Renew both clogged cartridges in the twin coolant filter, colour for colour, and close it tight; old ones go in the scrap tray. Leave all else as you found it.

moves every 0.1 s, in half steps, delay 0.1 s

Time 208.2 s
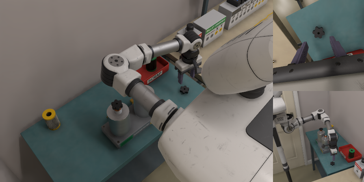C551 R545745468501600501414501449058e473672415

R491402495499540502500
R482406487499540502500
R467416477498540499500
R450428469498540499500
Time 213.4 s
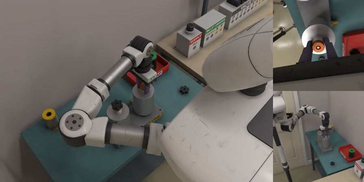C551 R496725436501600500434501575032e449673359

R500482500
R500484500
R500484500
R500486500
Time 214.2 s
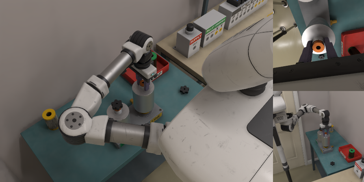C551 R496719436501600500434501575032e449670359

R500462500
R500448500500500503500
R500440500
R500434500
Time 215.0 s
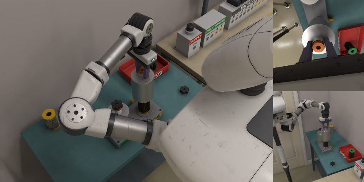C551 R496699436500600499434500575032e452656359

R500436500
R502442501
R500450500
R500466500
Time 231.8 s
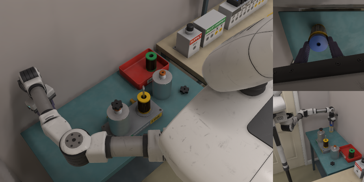C551 R394747424500600500559500581055e448686351

hold
hold
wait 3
R500490500500498500500
R500478500
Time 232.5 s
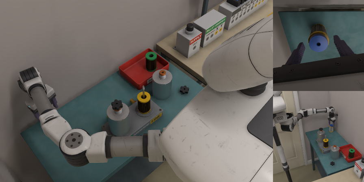C551 R394747424500600500559500581078e448686351

R500456500500496500500
R500438500
R500414500500496500500
R504402501
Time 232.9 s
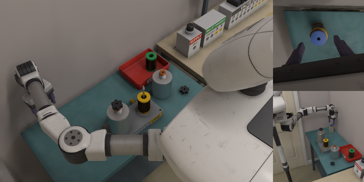C551 R394737424500600500557500582078e448682351

R517396501500496500500
R531402503
R556416505
R575434507498496499500
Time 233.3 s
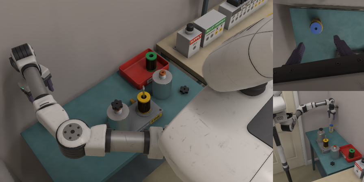C551 R398717424499600500555500583078e449672350

R593458510e506482468
R603476510500496500500e504492467
R608492511e502502473
R609500510500496497500
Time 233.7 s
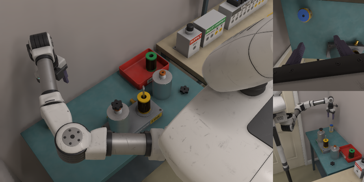C551 R417709426499600500553501585078e450667344

R610504511500496497500
R610504511
R610502511501498498500
R612502512500496497500
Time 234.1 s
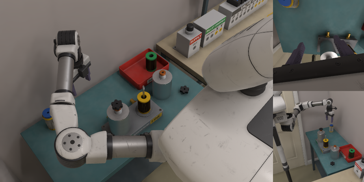C551 R439709429499600500551501586078e450667341

R609502513
R609502513498496499500
R608502511
R609500513501496498500
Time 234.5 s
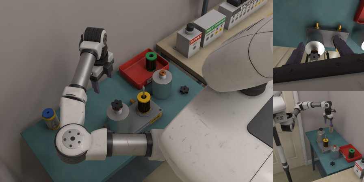C551 R461709431499600499549501587078e450666342

R608498514
R606498513501498498500
R608504511500498500500
R603512510498496499500
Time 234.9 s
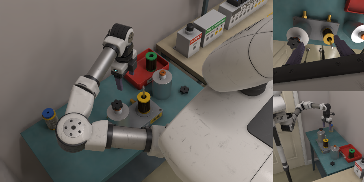C551 R483709434499600500547501588078e450663349

R576544506
R543576505501496498500
R517596501501496498500
R506594499
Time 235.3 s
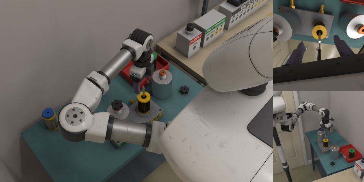C551 R496719436499600500545501589078e450663358

R501580498500498500500
R500562500500496500500
R499542502
R500528503501496498500
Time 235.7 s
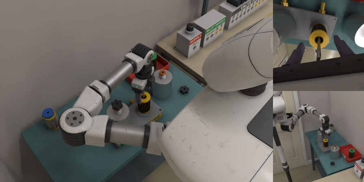C551 R497735436499600499543501590078e449671359

R500520500
R500514500500496500500
R500508500
hold
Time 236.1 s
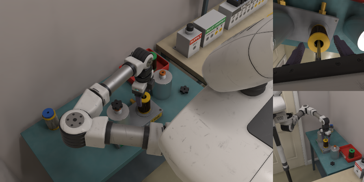C551 R497738436500600499541501591078e449673359

hold
R500500500
hold
R500500500500500500460
R500500500500500500460
R500500500500500500460
hold
R500500500500500500460
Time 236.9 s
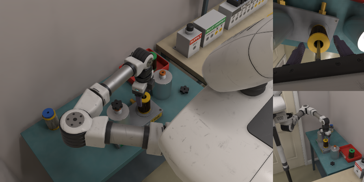C551 R497739436500600499541501591070e449673359

R500500500500500500460
R500500500500500500490
R500500500500500500490
R500500500500500500490
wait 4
R500494500
R500490500
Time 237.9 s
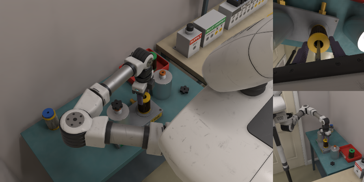C551 R497739436500600499541501591055e449673359

R498486499
R498484499
R500478500
R500470500
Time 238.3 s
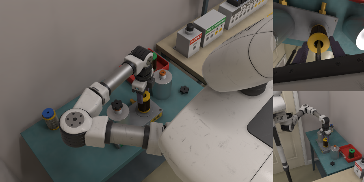C551 R496736436500600499541501591055e449672359

R500452500
R499434502
R499412502
R500400500
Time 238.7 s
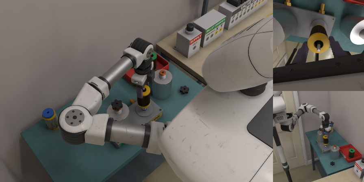C551 R496725436500600499541501591055e449668359

R500392500
R502390501500498500500
R502390501500490500500
R499396507500478500500
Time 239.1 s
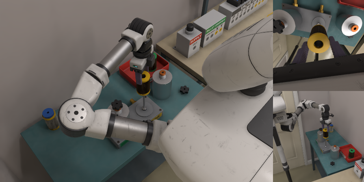C551 R496703436500600500540500592055e452658358

R495420537500472500500
R491450570500472500500
R490482596500472500500
R490500606500472500500
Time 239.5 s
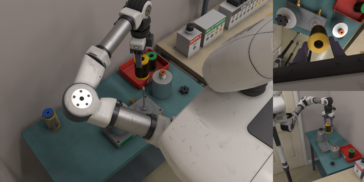C551 R495689445500600499522501598055e456648363

R490508609502470501500
R489510610502470501500
R489514610502472501500
R487520609502472501500
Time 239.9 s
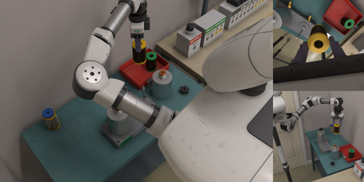C551 R493690467500600499501501600055e461646381

R488534605502472501500
R490548596502470501500
R494570579502470501500
R495588559502472501500
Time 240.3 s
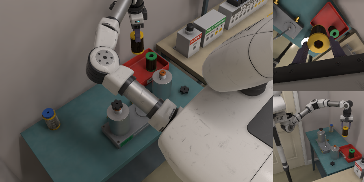C551 R490697487500600499481501598055e468650399

R497604534502472501500
R499610517502472501500
R499612504502472501500
R500610500500472500500
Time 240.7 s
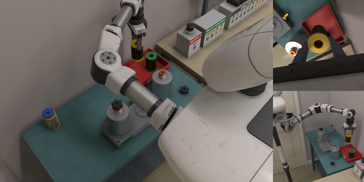C551 R490718494500600499462501593055e469659406

R498606499500470500500
R500600500500472500500
R500582500
R500562500501494498500
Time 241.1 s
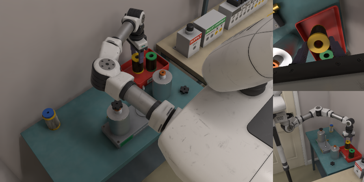C551 R490739494500600499445501583055e467668407

R500538500
R500524500
R500514500
R500512500
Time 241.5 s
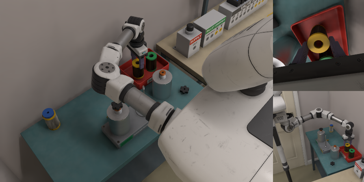C551 R490746494500600500444501583055e466673407

R500510500
R500510500
hold
hold
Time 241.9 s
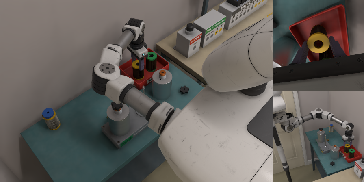C551 R490749494501600500444501583055e466674407

hold
R498500499500500500523
hold
hold
hold
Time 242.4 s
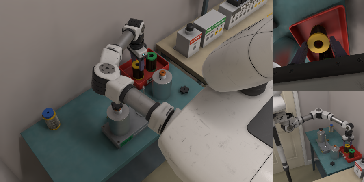C551 R489749493500600500444501583066e466674407

hold
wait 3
R500490500
R502478501
R502456501
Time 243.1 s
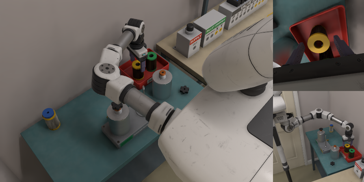C551 R489748493500600500444501583078e466674407

R501438498
R489420491500506500500
R473416480500514500500
R445438462500524500500
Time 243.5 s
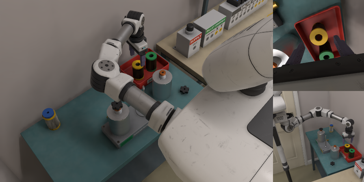C551 R489737493500600500445500584078e466668406

R424468447500532500500
R409492437499536502500
R408500436499538502500
R409504434500538500500
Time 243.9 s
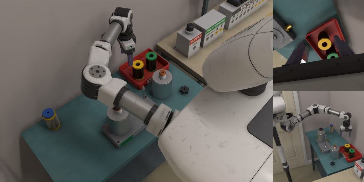C551 R476728483500600500463500593078e460664394

R410504436498536499500
R410502436498536499500
R409502437500536500500
R409502435500538500500
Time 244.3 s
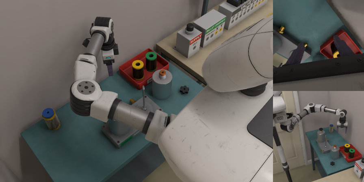C551 R458729470500600500489500599078e454665380

R410502436499538502500
R409502437499538502500
R409502437500536500500
R409502437500536500500
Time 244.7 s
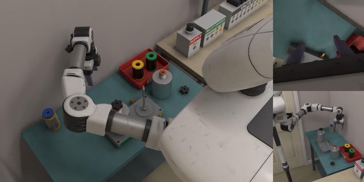C551 R440729457500600500515500599078e450667367

R409502437500536500500
R411502439499538502500
R410502436499538502500
R410502436500536500500
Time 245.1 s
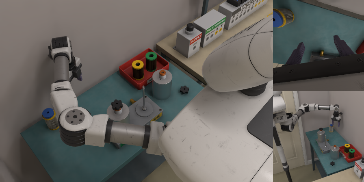C551 R421729444500600500540500592078e449669357

R409502435500532500500
R409504437500520500500
R413512438
R436542455
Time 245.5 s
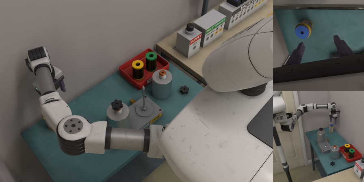C551 R403730430500600500558500581078e449671352

R464572475
R485580493
R496566499
R500544500
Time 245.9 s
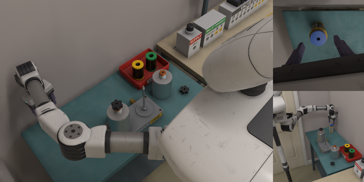C551 R394739424501600500559500581078e448678351

R502530501
R499520502
R500518500
hold
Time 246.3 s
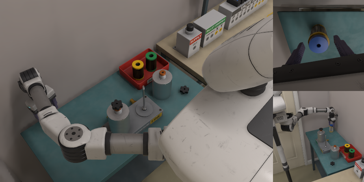C551 R394748424500600500559500581078e448681352

hold
R500500500
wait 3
R500500500500500500460
R502500501500500500460
R502500501500500500460
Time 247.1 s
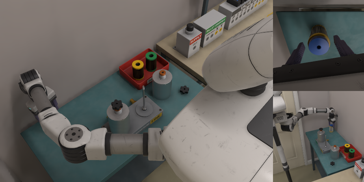C551 R394750424500600500559500581078e448682352

hold
R500500500500500500460
R500500500500500500460
R500500500500500500490
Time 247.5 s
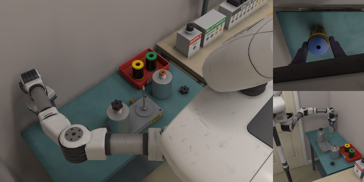C551 R394750424500600500559500581055e448682352

R500500500500500500490
R500500500500500500490
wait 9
R500492500
R500484500
R502466501
R503454500
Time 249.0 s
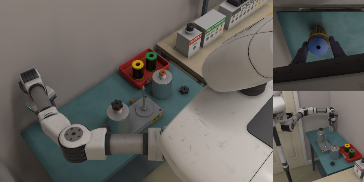C551 R394749424500600500559500581055e448681352

R504434501
R504420501
R506410499
R504408498
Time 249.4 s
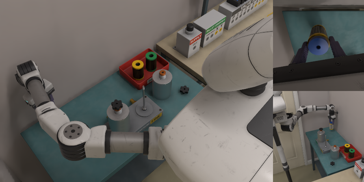C551 R395737424500600500559500581055e448675351

R506406499
R507404501
R514404502500498500500
R522406502500496500500
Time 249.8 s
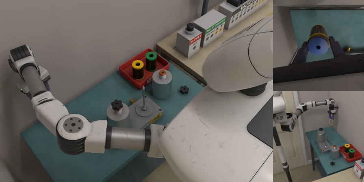C551 R396718424500600500559500581055e450666351

R534412503500494500500
R544418503500494500500
R559428505
R570438506500496500500
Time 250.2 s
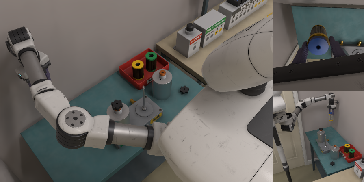C551 R401702424500600500556500583055e452657350

R582454508498494499500
R588466510498494499500
R592478511500494500500e514472477
R593488510e512476476
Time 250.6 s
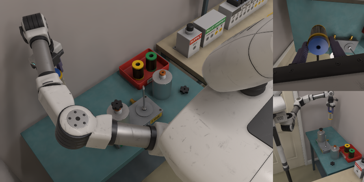C551 R416691426499600500553501585055e454650346

R594494508501496498500e511480481
R593498510500494497500e509482486
R595500511500494497500e506488492
R596500512500494500500e494510501
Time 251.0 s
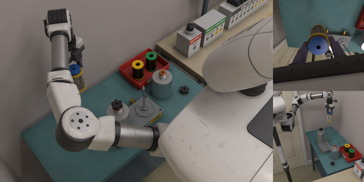C551 R437688429499600500550501587055e457646342

R596500510500496500500e493514502
R594498508501496498500
R594498508500494497500
R596498510
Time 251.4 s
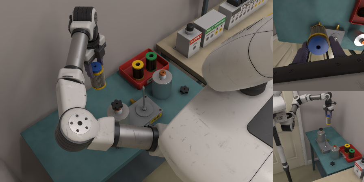C551 R456689431499600500547501588055e456646342

R595500511500496500500e494508526
R593500510500494500500e493512530
R593500510
R590498510500496500500
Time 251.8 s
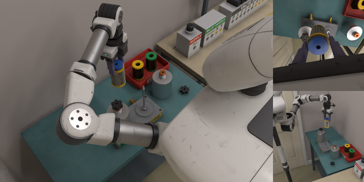C551 R475689433499600500543501590055e456646346

R588504510500496500500e495506540
R579512508e490520544
R553528505
R530536502
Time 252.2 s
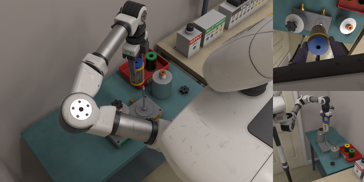C551 R493690435499600500541501591055e456646354

R511534499
R503524500
hold
R500502500
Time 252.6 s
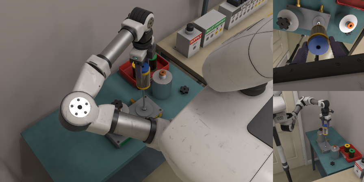C551 R496696436499600500541501591055e455649356

hold
hold
R500504500
R500512500
R500524500
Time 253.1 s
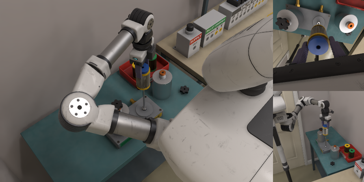C551 R497697436499600500541501591055e455649356

R502534501
R502544501
R502550501
R500552500
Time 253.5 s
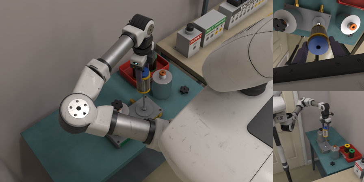C551 R497704436499600499541501591055e454652357

R500552500
R500550500
R500544500
R500534500
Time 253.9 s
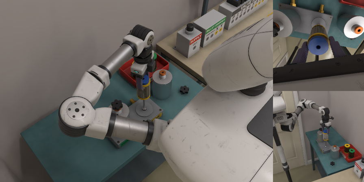C551 R497713436499600499541501591055e452656357

R498526499
R500516500
R500510500
R500508500
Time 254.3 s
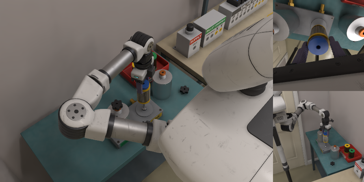C551 R496720436499600499541501591055e451659358

R498508499
R500508500
R500508500
R501508498
